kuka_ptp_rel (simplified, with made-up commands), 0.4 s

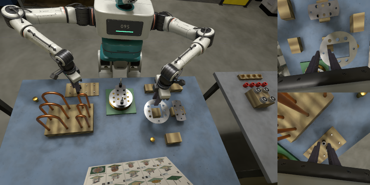R joints 113 68 -121 125 92 -77 -75, 362 -293 70, 0 1 -100, -77 -64 0, 27. L joints 110 33 -110 89 107 -82 -36, 506 173 143, 0 1 -100, 100 3 0, 32. Torso joints 327. Base. Camera 898 -77 872, -52 18 -84, 11 98 15

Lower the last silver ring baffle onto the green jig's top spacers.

R: PTP_REL {A1 0.03, A2 -0.01, A3 0.03, A4 -0.02, A5 0.06, A6 -0.05, A7 -0.02}
L: PTP_REL {A1 5.65, A2 -2.60, A3 2.76, A4 13.93, A5 3.92, A6 0.26, A7 15.80}
L: GRIP(20.4)
